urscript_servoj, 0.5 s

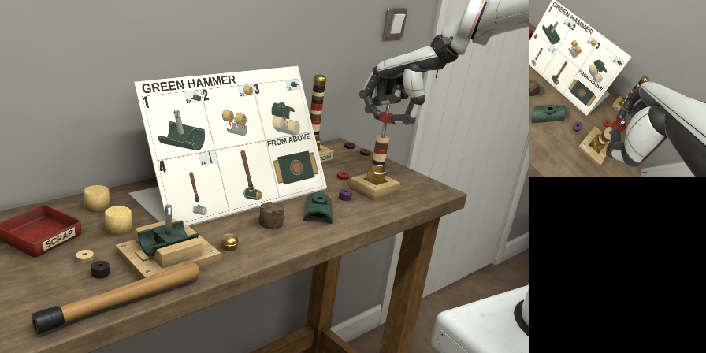R joints 12 -3 111 22 54 -66, 588 17 175, 0 13 -99, 93 38 4, 12, tips 24 42 155, 25 87 157, 9 64 89, -14 60 80, -31 59 73. Torso joints 430. Base. Camera -366 848 561, 80 -44 -41, -45 -89 7
servoj([0.2043, -0.0568, 1.9427, 0.3912, 0.9442, -1.1470])
rq_move(233)
set_thumb([0.024, 0.042, 0.155])
set_index([0.025, 0.087, 0.157])
set_middle([0.009, 0.064, 0.089])
set_ring([-0.014, 0.060, 0.080])
set_little([-0.031, 0.059, 0.073])
set_torso([0.430])
set_base([0.000, 0.000, 0.0000])

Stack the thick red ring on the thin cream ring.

servoj([0.2272, -0.0154, 1.9715, 0.4744, 0.9355, -1.2095])
rq_move(255)
set_thumb([0.024, 0.047, 0.153])
set_index([0.026, 0.081, 0.154])
set_middle([0.009, 0.064, 0.088])
set_ring([-0.014, 0.061, 0.080])
set_little([-0.030, 0.059, 0.073])
